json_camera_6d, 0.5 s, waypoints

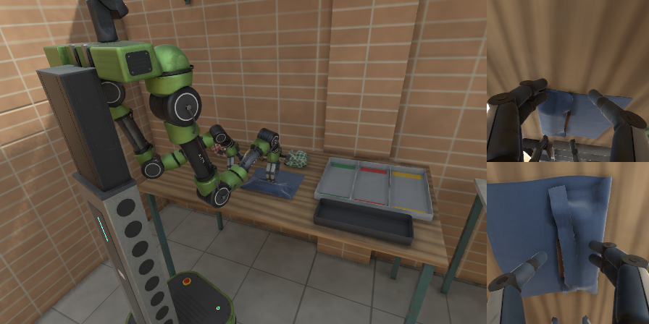R 152 67 1354, 6 90 43, -44 41 -80, 63, tips 0 -41 145, 12 39 147, -12 39 147. L -24 41 1453, 29 92 28, 46 -39 80, 61, tips 0 40 146, 12 -39 147, -12 -38 147. Base. Camera 771, -8 -88 -47
{"right": {"position": [0.152, 0.067, 1.354], "rotation": [0.897, 0.140, -0.419, -0.438, 0.415, -0.798], "gripper": 0.063, "thumb": [0.000, -0.041, 0.145], "index": [0.012, 0.039, 0.147], "middle": [-0.012, 0.039, 0.147]}, "left": {"position": [-0.024, 0.041, 1.453], "rotation": [-0.839, 0.109, 0.533, 0.458, -0.388, 0.800], "gripper": 0.061, "thumb": [0.000, 0.040, 0.146], "index": [0.012, -0.039, 0.147], "middle": [-0.012, -0.038, 0.147]}, "base": [0.000, 0.000, 0.000]}

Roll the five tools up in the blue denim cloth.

{"right": {"position": [0.131, 0.113, 1.367], "rotation": [0.897, 0.143, -0.417, -0.434, 0.456, -0.777], "gripper": 0.117, "thumb": [0.000, -0.069, 0.146], "index": [0.012, 0.067, 0.147], "middle": [-0.012, 0.069, 0.146]}, "left": {"position": [-0.080, 0.056, 1.452], "rotation": [-0.780, 0.239, 0.578, 0.434, -0.459, 0.775], "gripper": 0.099, "thumb": [0.000, 0.062, 0.146], "index": [0.012, -0.061, 0.147], "middle": [-0.012, -0.060, 0.147]}, "base": [0.000, 0.000, 0.000]}
